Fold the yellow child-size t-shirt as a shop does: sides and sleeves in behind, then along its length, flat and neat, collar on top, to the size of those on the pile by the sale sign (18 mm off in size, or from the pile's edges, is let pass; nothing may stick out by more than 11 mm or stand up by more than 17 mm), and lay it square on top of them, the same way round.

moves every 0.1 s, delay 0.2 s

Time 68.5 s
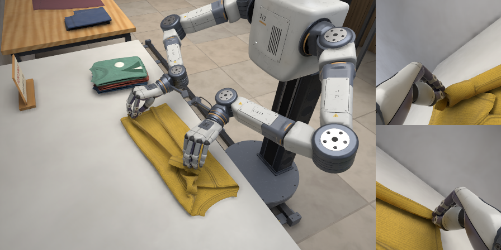C542 R448661438448579468432439459000t513538625i520549625m504551625r488547622l472549609e482624546 L497652374474582449557556560000t514462625i521450626m505451626r488453622l472451609e584619356

R492495495503500495500 L481480489502508491500
R492495495503500495500 L478482487502508492500
R491496495503500495500 L477486485502508493500
R491497495503500495500t504523490 L476490484503508494500
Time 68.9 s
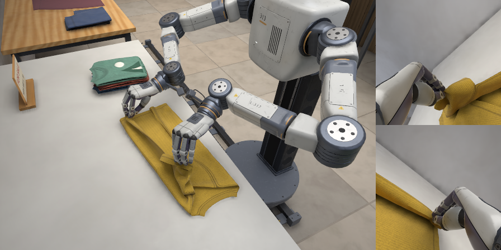C542 R445659436453583471429445457000t514541625i520546624m504552626r488547622l472549609e481622544 L490644370479586453569547555000t514462625i521450626m505451626r488453622l472451609e583613355

R491497494503500495500 L475493484503509495500
R491497494503500495500 L475497485503509496500
R491499495503500496500e497490492 L477501486502510496500
R492499496502500497500 L480504487502509497500
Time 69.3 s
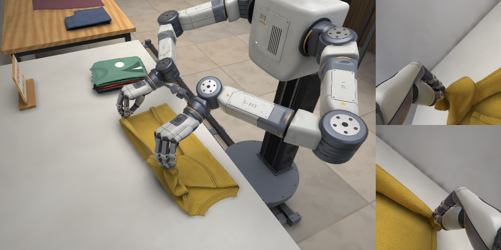C542 R441658434459588475425452455000t513541625i520547624m504552626r488547622l472549609e480618541 L480640364482589458579539548000t514462625i521450626m505451626r488453622l472451609e582608354

R493500496501500497500 L482505488502508498500
R494501497501500497500 L484507490502507498500
R495500497501500498500 L487506492502506498500
L493504495501504499500e498497500
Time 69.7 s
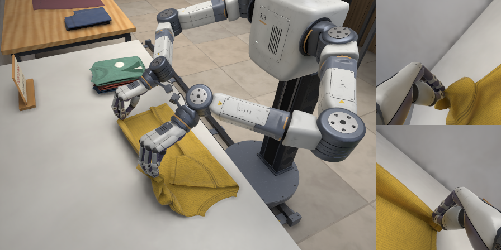C542 R438658432464591478422458453000t513541625i520547624m504552626r488547622l472549609e479615538 L471642358481591464586533538000t514462625i521450626m505451626r488453622l472451609e580607355

hold
hold
hold
hold
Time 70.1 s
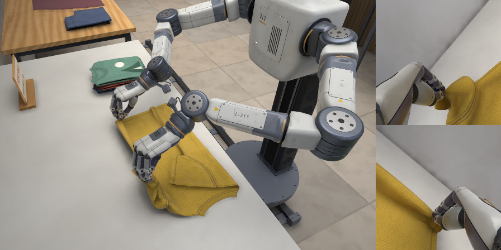C542 R437658432464591478422458453000t513541625i520547624m504552626r488547622l472549609e479615537 L469643357481592466588532535000t514462625i521450626m505451626r488453622l472451609e579606355

R501501501500500501500 L504500503500498501500
R503501502 L508499505499496502500
R505501503499500502500 L512499507498495502500
R505500503498500503500 L514500509498494502500
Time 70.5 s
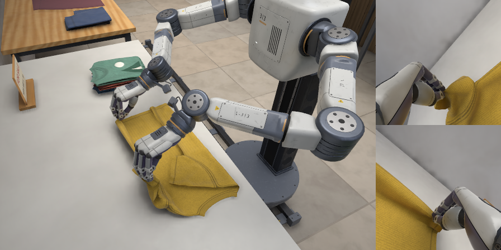C542 R438658432464591478422458453000t513541625i520547624m504552626r488547622l472549609e479615538 L471643358480591465587533538000t514462625i521450626m505451626r488453622l472451609e580607355

R505501503498500503500 L515501510498493502500
R506501504498500503500 L516500511498492502500
R507502505498500503500 L518501512498492503500
R508502505498500504500 L520502513498492504500e502502500
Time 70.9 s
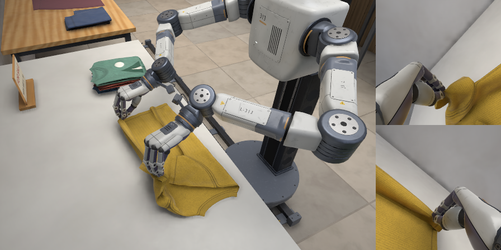C542 R440658433460589476424454454000t513541625i520547624m504552626r488547622l472549609e479617539 L476643361481590461582537544000t514462625i521450626m505451626r488453622l472451609e581608355

R508503505498500505500 L521505513498492504500
R509503505497500505500 L522507513498492505500
R509503505497500505500e502505506 L522511514498492505500
R508503505497500504500 L521512513497492506500
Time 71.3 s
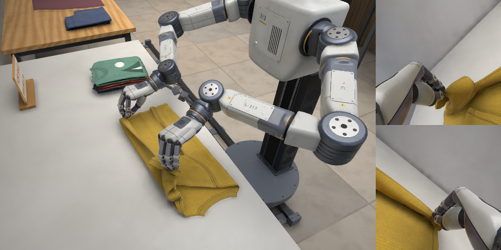C542 R443659435454585473428447456000t513541625i520547624m504552626r488547622l472549609e481621543 L486645367480587456573544553000t514462625i521450626m505451626r488453622l472451609e583611355

R508504505498500504500 L520514512498493507500
R507505504498500503500 L520516512498493507500
R507504503498500503500 L518517511498494508500
R506505503498500503500 L515517510499495508500
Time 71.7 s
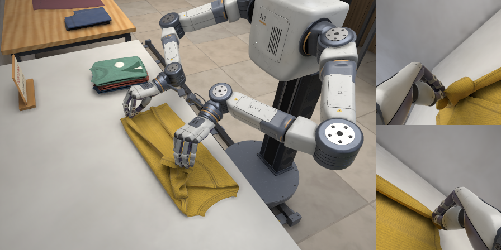C542 R447661437449581470431441458000t513541624i520547624m504552626r488547622l472549609e482623545 L494650372476584450562552558000t514462625i521450626m505451626r488453622l472451609e584617356

R505505503 L514516508501497506500
R503504503 L512515507503499505500e508506500
R502503502 L510514505504500505500
R502503502 L508513504504501504500
